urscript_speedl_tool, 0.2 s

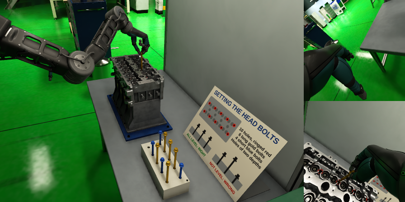R -54 410 1127, 11 99 -2, 93 -9 37, 3, tips 14 37 124, 24 54 125, 6 56 125, -10 43 55. L -594 619 1272, 0 100 0, -31 0 -95, 96, tips 15 12 123, 21 -106 124, 4 -106 125, -13 -107 122. Camera 782, 0 54 84, 100 0 0

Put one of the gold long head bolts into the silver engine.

speedl(in_tool([0.002, -0.003, 0.009, 0.00, 0.00, 0.00]), a=5) # right
rq_move(255) # right
set_thumb([0.000, 0.000, 0.000]) # right
set_index([0.000, 0.000, 0.000]) # right
set_middle([0.000, 0.000, 0.000]) # right
set_ring([0.000, 0.000, 0.000]) # right
speedl(in_tool([0.000, 0.000, 0.000, 0.00, 0.00, 0.00]), a=5) # left
rq_move(0) # left
set_thumb([0.000, 0.000, 0.000]) # left
set_index([0.000, 0.000, 0.000]) # left
set_middle([0.000, 0.000, 0.000]) # left
set_ring([0.000, 0.000, 0.000]) # left
